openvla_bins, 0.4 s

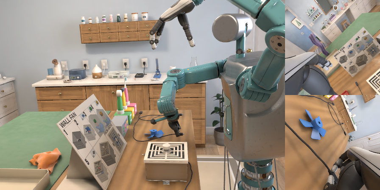R 180 200 1367, 39 90 19, 12 -25 96, 3, tips 18 33 106, 18 58 108, 6 45 63. L 96 -160 871, 5 97 25, 99 -2 -14, 96, tips 15 12 123, 21 -106 124, 4 -106 125. Base. Camera 580, -5 -97 -25

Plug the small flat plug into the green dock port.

99 72 117 126 96 120 0 128 129 128 128 127 127 128 128 128 128 128 128 128 128 128 255 128 128 128 128 128 128 128 128 128 128 128 128
